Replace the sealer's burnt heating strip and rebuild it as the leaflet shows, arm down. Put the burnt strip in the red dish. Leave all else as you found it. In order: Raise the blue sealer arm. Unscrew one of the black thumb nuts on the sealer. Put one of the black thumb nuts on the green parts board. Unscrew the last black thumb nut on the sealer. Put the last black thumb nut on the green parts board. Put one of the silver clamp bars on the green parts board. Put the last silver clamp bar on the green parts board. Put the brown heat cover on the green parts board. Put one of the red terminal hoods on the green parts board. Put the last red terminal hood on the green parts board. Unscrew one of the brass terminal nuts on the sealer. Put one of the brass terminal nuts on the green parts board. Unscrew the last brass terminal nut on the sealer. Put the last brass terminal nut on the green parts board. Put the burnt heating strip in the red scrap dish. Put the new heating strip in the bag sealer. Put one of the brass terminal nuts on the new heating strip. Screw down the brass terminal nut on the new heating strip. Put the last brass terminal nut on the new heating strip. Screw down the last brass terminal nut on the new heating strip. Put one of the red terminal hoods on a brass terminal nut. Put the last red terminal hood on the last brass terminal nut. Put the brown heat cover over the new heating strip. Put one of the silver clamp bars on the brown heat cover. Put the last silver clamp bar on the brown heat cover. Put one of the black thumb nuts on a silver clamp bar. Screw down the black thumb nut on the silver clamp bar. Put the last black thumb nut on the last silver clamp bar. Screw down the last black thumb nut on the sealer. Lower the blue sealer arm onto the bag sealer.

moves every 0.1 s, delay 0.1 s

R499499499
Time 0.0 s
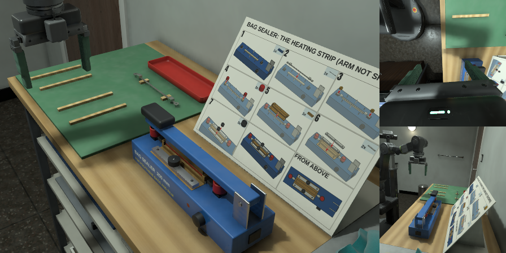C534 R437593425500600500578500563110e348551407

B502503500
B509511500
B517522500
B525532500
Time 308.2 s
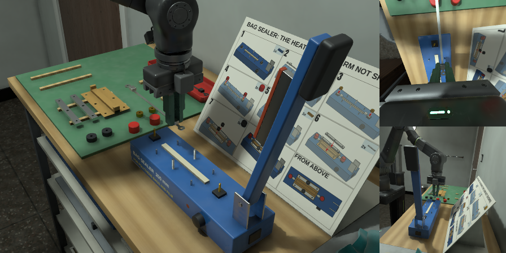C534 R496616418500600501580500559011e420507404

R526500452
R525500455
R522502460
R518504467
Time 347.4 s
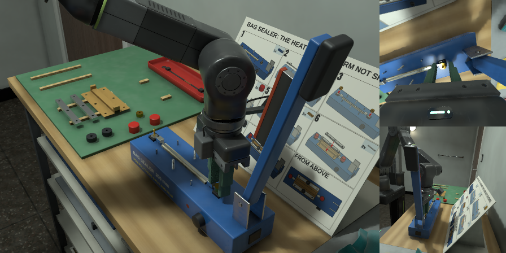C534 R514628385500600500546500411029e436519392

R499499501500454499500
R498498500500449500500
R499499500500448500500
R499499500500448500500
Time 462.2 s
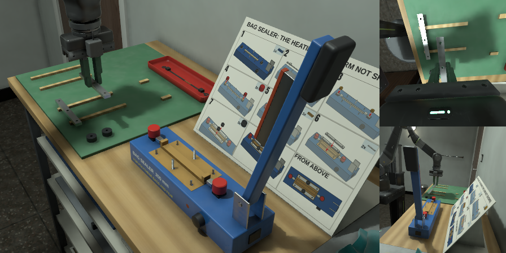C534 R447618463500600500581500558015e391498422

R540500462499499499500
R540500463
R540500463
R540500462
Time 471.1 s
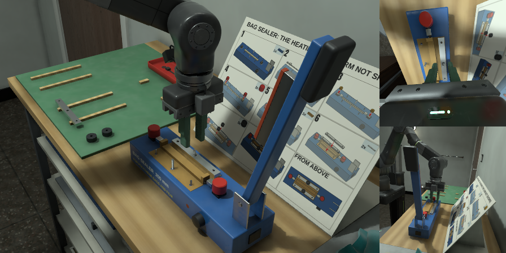C534 R500620414500600500580500559026e424510405

R459495529
R457498530
R456500531
R455500531
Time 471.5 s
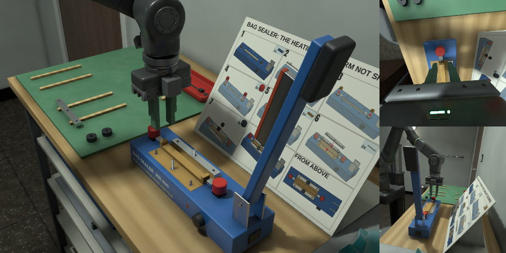C534 R483619427500600499581500559026e412503410

R455500531
R455499531501501500500
R456498531
R456498531
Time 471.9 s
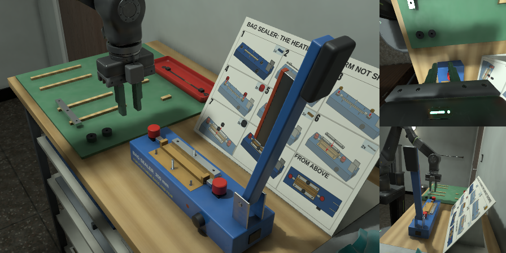C534 R464619441500600500581500558026e400498414

R456499531
R456500531
R455500531
R455500531
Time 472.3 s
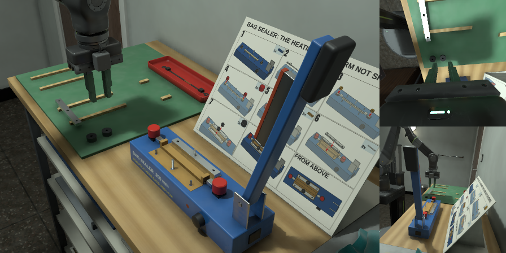C534 R445619455500600500581500558026e390496418

R455500531
R457501530
R462507526500501501500
R469515520
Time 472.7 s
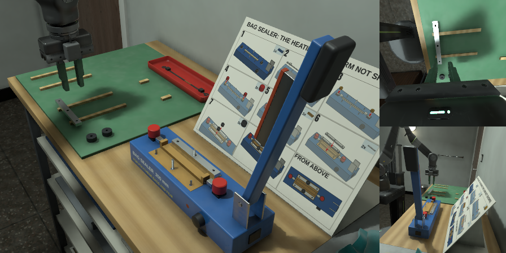C534 R427620468500600499582500558026e381495423

R483524511
R494530503
R499530499
R499527498501500500500
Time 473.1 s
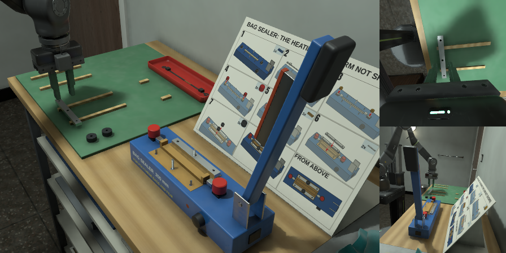C534 R423632472500600499582501557026e383500432

R500521498
R500516499
R500509499
hold
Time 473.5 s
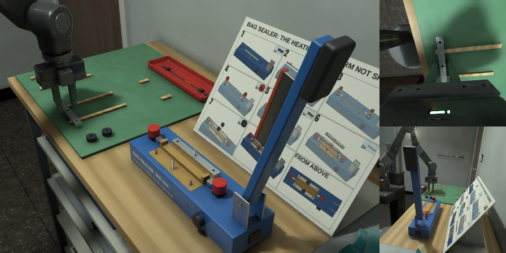C534 R423640472500600500582500557026e386503437

hold
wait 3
R500499498
hold
hold
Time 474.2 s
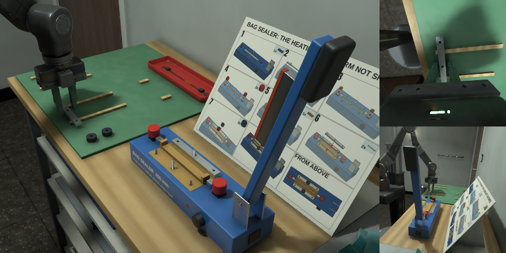C534 R423640471500600500582500557026e386503436

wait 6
R500500499
R500501499500500500474
hold
hold
hold
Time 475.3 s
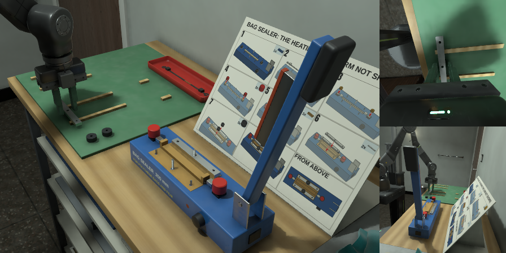C534 R423640471500600500582500557026e386503437

hold
hold
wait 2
R500490498
R500480499
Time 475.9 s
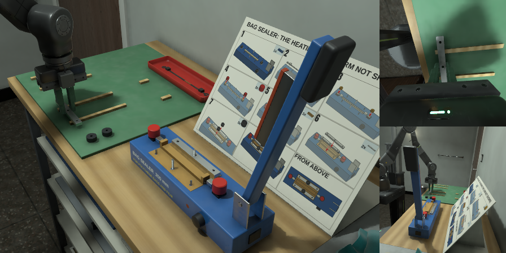C534 R423639471500600500582500557015e386503436

R500469499
R501463498
R508459491
R517462483
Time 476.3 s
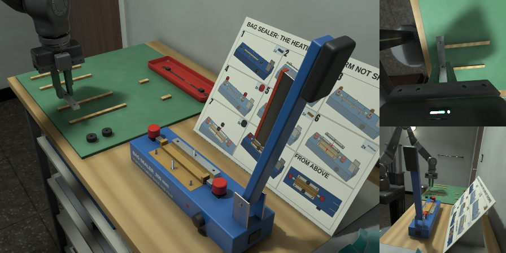C534 R424624470500600500582500557015e381496425

R529475472
R536490465
R539498462
R539500462500499499500
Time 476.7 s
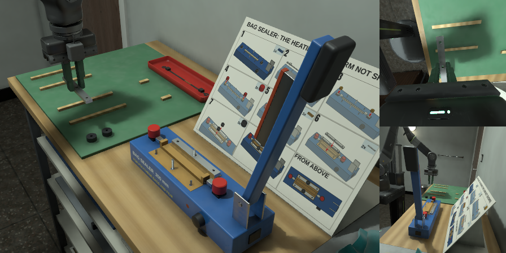C534 R438617457499600500582500557015e385494417

R539500461
R539500461
R539500462
R539500462
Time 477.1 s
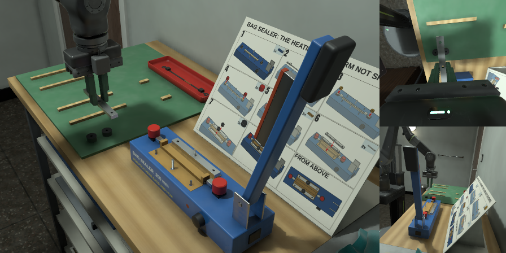C534 R455618441500600501581500558015e394495412

R538500461
R538500461
R539500461
R539500462
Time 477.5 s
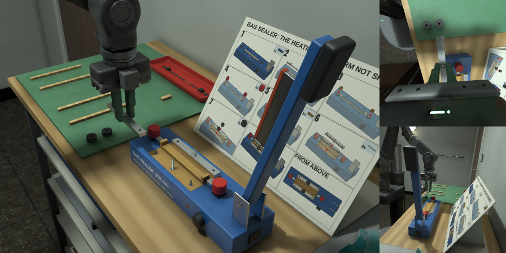C534 R471618424500600501581500558015e404498406

R538500462499499500500
R538500463
R534500466
R527502472
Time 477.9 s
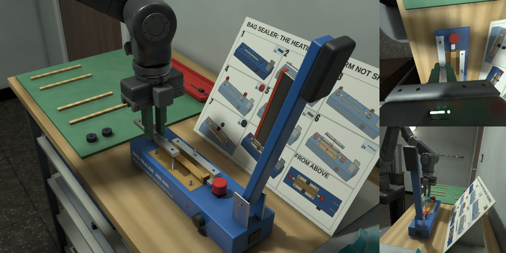C534 R487618409499600500581501559015e415502401

R518505481
R510508490
R504509496
R500507499
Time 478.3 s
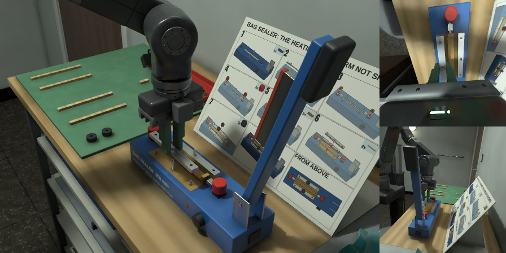C534 R493621403500600500581500559015e420506399

R499506500
R498505500
R499503500
hold
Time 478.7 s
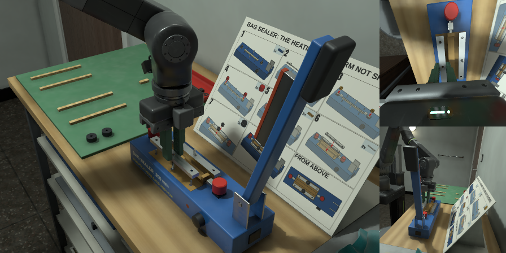C534 R493624403500600500581500559015e421506400

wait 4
R498500500
hold
R499499500
hold
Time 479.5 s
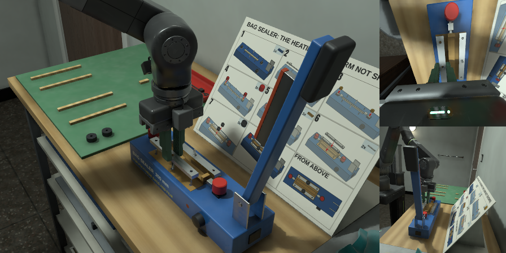C534 R493624403500600500581500559015e421506400

R499499500
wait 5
R499501500
R499503500
R499504500
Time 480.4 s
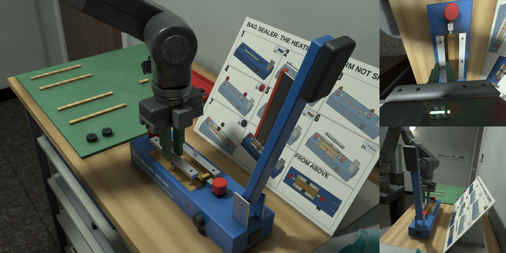C534 R493624404500600500581500559015e421507400

R499503500
R499503499
R499503499
R499504499
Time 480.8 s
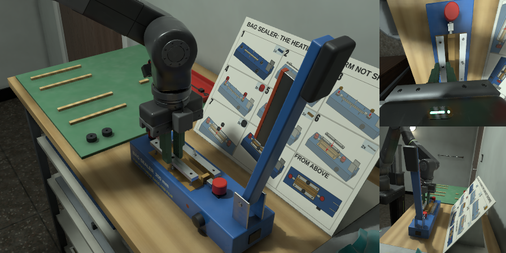C534 R493626403500600500581500559015e422507400

R499503500
R499502500
hold
hold
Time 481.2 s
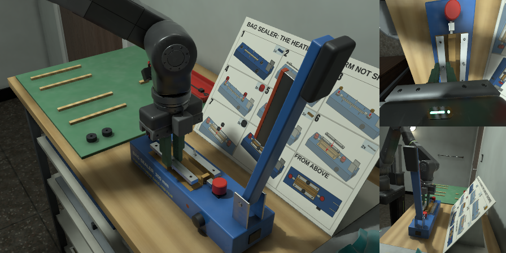C534 R493627404500600500581500559015e422508400

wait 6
R499499500501499499500
hold
R499501499
R499502499
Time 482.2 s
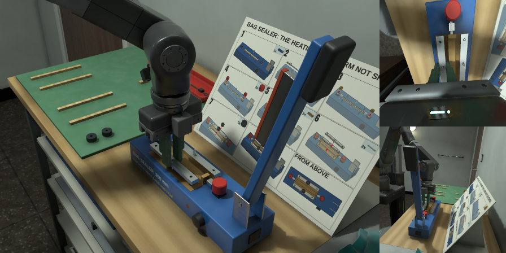C534 R493627404501600501580499559015e422508400

R499503500
R499502500
hold
hold
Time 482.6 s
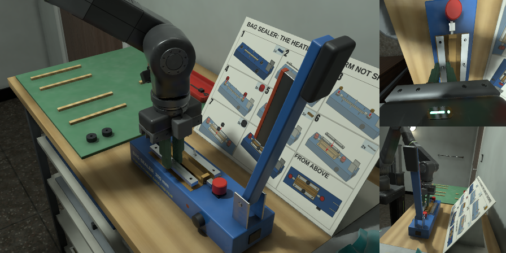C534 R492629404500600501580499559015e423508400

R500500500
R500501500
R499502500
hold
R499501499
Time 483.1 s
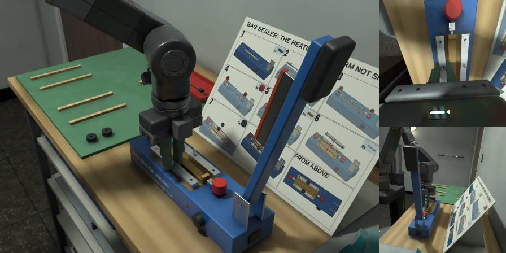C534 R493629404501600501580499559015e423508401

R499502499
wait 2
R499500499
hold
R499499499
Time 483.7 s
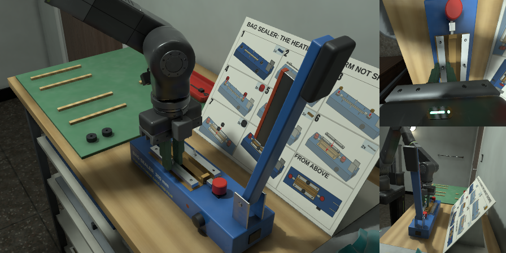C534 R493630404501600501580499559015e423508401

R499499499499500500515
R499499499499500500504
R499499500
hold
hold
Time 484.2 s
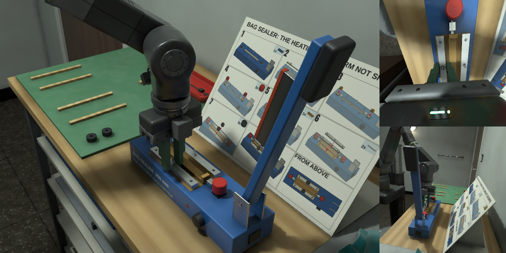C534 R493629404500600500580500560030e423508401

hold
hold
hold
R499491500
R499482500500499500515
